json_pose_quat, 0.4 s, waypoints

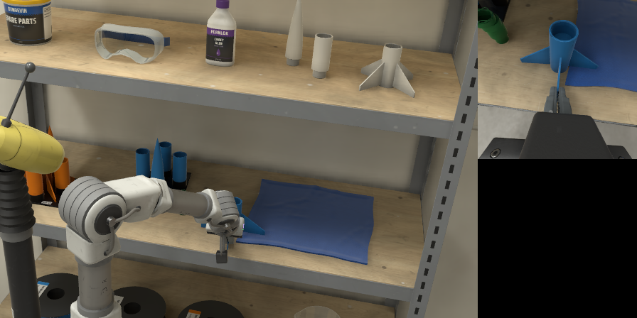R 420 182 24, 43 48 -76, 75 -66 0, 2. Camera -306 -872 930, 51 72 -47, 83 -55 6
{"arm": {"position": [0.420, 0.182, 0.024], "rotation": [0.140, -0.857, -0.385, -0.313], "gripper": 0.002}}

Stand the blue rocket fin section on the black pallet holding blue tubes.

{"arm": {"position": [0.423, 0.196, 0.085], "rotation": [0.148, -0.851, -0.395, -0.313], "gripper": 0.000}}
